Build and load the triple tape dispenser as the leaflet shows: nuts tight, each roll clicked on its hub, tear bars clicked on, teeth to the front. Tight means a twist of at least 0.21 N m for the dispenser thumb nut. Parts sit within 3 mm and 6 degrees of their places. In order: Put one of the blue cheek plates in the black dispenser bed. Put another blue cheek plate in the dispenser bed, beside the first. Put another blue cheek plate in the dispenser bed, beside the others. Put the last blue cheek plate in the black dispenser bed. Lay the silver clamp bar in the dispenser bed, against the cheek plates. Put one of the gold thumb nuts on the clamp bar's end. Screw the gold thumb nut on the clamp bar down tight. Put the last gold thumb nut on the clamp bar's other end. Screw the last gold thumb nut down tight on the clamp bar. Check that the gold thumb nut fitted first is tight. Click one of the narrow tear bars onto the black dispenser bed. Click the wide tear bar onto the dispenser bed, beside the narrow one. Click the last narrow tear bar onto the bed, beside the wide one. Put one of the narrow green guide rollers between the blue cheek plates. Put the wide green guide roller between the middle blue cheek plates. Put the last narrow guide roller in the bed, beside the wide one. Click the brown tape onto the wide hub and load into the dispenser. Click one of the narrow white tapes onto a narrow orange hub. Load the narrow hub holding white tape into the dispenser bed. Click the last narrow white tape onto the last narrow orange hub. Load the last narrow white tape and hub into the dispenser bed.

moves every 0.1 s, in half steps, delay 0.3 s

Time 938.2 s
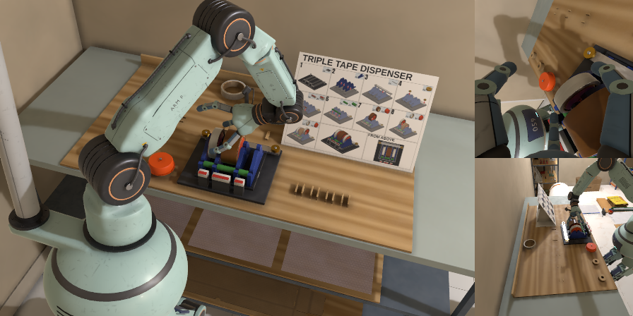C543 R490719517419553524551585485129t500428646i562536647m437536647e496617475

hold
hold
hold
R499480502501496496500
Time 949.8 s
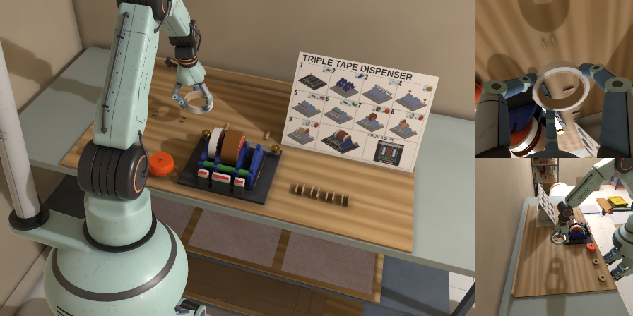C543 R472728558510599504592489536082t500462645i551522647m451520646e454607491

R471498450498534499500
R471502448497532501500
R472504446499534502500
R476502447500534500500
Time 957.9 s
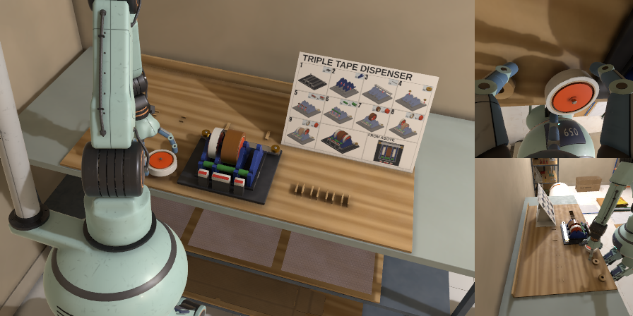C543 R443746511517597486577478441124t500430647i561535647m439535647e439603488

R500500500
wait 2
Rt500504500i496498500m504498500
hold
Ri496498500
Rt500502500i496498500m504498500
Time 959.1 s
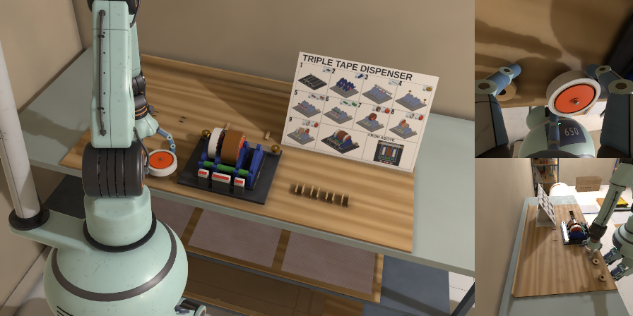C543 R443746511518597485577476441113t500434647i555532647m445532647e438604489

Rt500503500i500501500m499500500
Rt500504500i500501500m499500500
Rt500504500
Rt500499500i498499500m502499500
Rt500502500i493496500m507497500
Rt500505500i489494500m511494500
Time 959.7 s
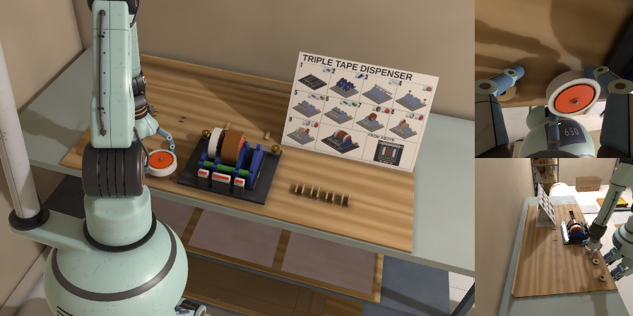C543 R443746511518597485577476441106t500440647i553530647m447530647e438604489

Rt500507500i489494500m511494500
hold
hold
hold
hold
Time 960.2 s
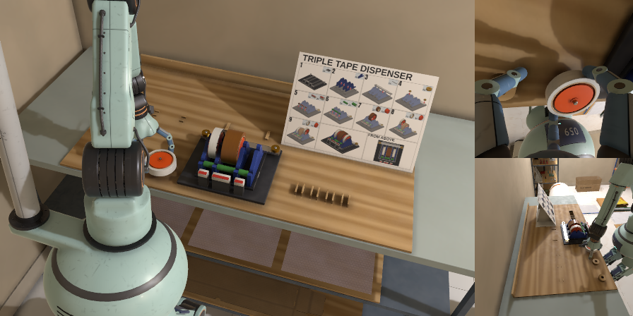C543 R443746511518597485577476441098t500446647i551528646m449528647e438604489

hold
hold
hold
hold
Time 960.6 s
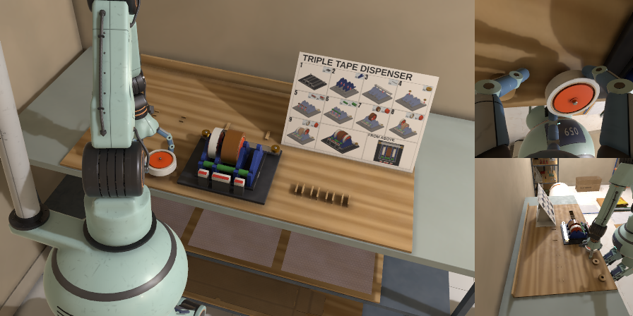C543 R443746511518597485577476441097t500448647i551528646m449528647e438604489

hold
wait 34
R500496500
R500492500
R500490500
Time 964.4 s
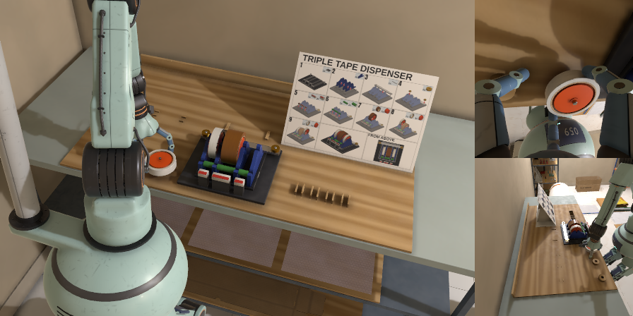C543 R443746511518597485577476441097t500448647i551528646m449527647e438604489

R500488500
R500488500
R500488500
hold
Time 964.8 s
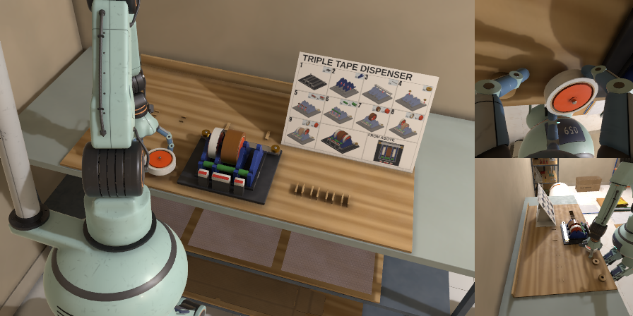C543 R443745511518597485577477441096t500448647i551526646m449526647e438603488

hold
hold
hold
hold
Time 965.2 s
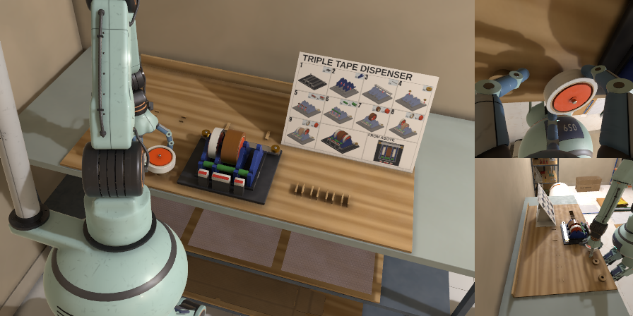C543 R443743511518597485577477441096t500448647i551526646m449526647e438602486

R499490502t500502500i487496500m513497500
R499480504t500506500i482494500m517494500
R499476502t500506500i482493499m518493499
R500478500i482494499m518494499
R499478502
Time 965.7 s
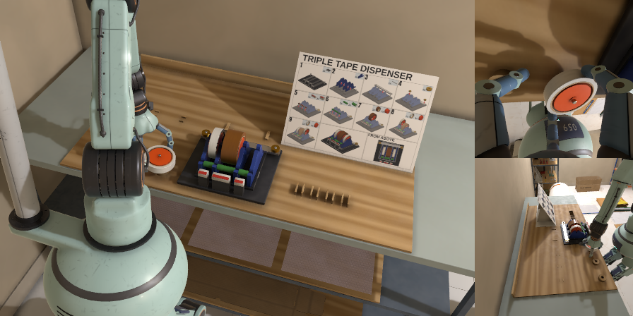C543 R443742512518597485577477441095t500448647i551526647m449526647e438602486

R499480504
R499488502
hold
hold
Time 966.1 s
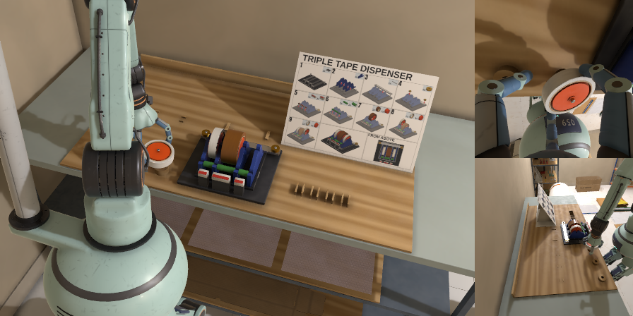C543 R443737512518597485577477441089t500454647i551522647m449523647e439599482

hold
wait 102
R507488504501500503500
R513478511504498508500
R520468515507496511500
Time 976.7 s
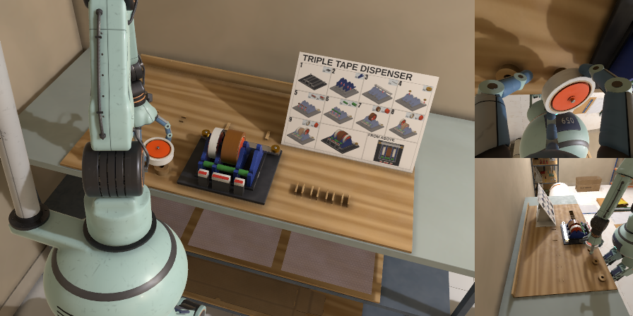C543 R443735512518597485577477441089t500454647i551522647m449523647e439598481

R523460519508496513500
R523456520507498515500
R523458520507498515500
R524458521507496515500
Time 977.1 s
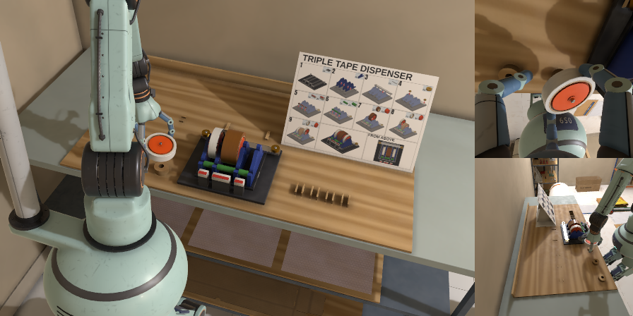C543 R445731514514598488579482441089t500454647i551522647m449523647e442595477

R526458517507496515500
R526460515507496515500
R526464515508496513500
R528464516508496513500
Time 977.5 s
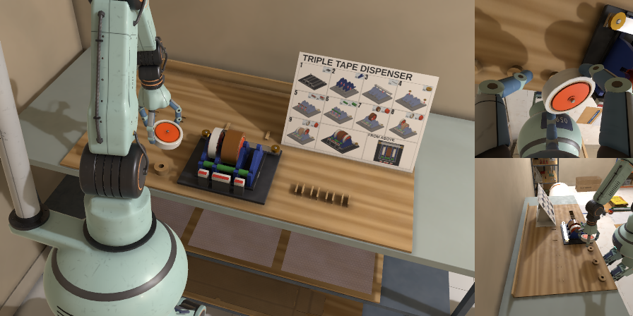C543 R450722519502600495582495443089t500454647i551522647m449523647e446591468

R530466510507496515500
R533468507507496517500
R535472504509496518500
R537472502510496520500
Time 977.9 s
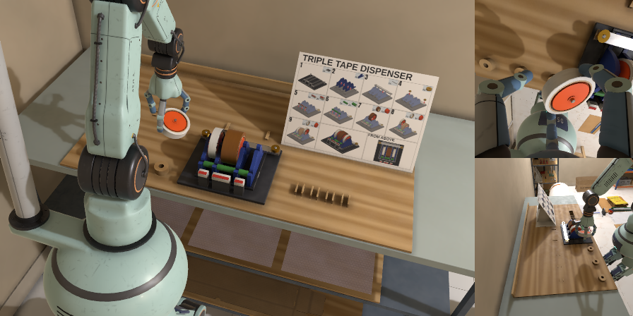C543 R455714523491600501583508445089t500454647i551522647m449523647e449589462

R540472501510496520500
R541476497511496518500
R541478493511494518500
R542476493510494520500
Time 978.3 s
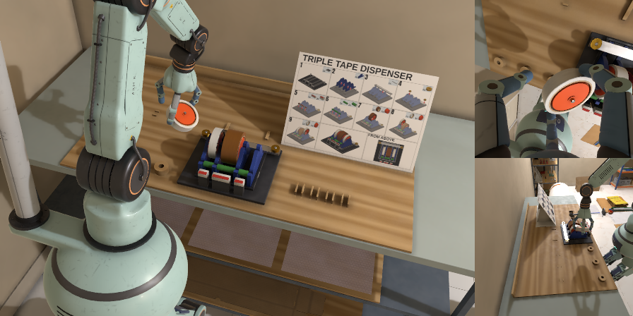C543 R462707524477597507583524449089t500454647i551522647m449523647e452588459

R542476495508496520500
R542478495508496520500
R540478495510496520500
R541480493510496520500
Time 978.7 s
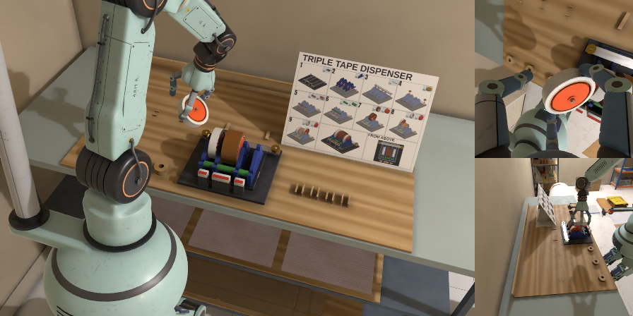C543 R471701523462592514580540455089t500454647i551522647m449523647e457588459

R542480493511496518500
R543482492511494518500
R544484490508494520500
R544488488508496520500
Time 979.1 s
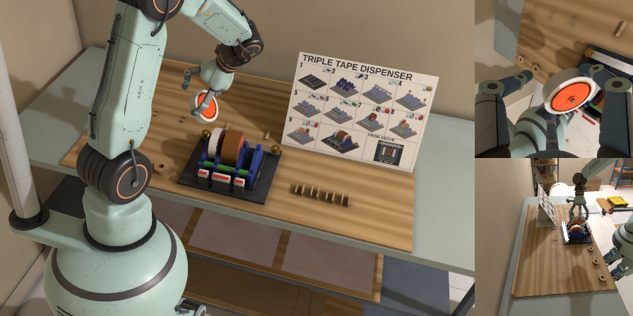C543 R480696522448583519574555461089t500454647i551522647m449523647e464590460

R546490488510496520500
R544494488511496518500
R545498486509496518500
R546500484509496518500
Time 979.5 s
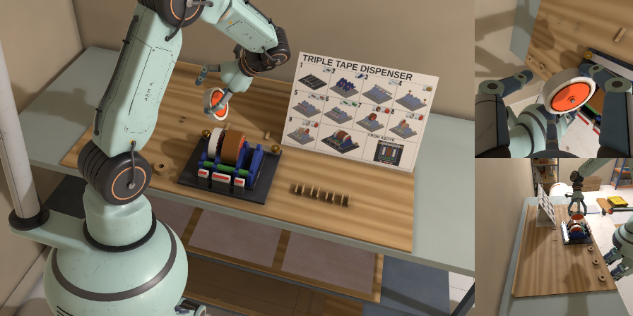C543 R489692520436573522566568468089t500454647i551522647m449523647e473595463

R549504481511494518500
R549504481508494520500
R549504481508496520500
R550508479511496518500
